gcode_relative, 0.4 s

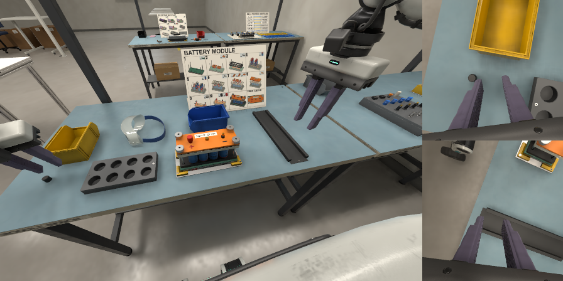R 379 -368 186, 0 0 -100, 99 17 0, 33. L 521 381 74, 29 8 -95, 28 -96 0, 35. Base. Camera 148 -23 427, 68 -20 -71, -28 -96 0

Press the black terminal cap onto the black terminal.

T2 G91 G1 X7.6 Y45.3 Z-22.5 A0.5 B-1.8 C0.2 S35.4
